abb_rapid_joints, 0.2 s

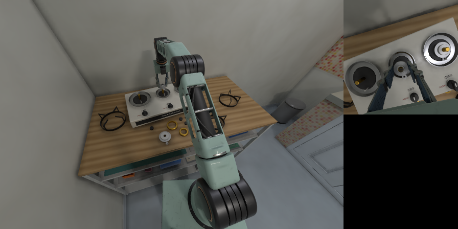R joints -14 55 2 45 -2 69 1, 724 177 1024, 17 4 -98, 24 -97 1, 45. Torso joints 379. Camera -2 132 1513, 66 -2 -75, -3 -100 0
MoveAbsJ [-13.8,55.4,1.8,45.2,-2.0,69.2,1.3], vmax, fine, tool0;
g_MoveTo 45.0;
Set_torso [379.4];

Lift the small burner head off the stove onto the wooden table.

MoveAbsJ [-12.6,50.2,1.6,54.5,-1.8,65.1,1.3], vmax, fine, tool0;
g_MoveTo 41.9;
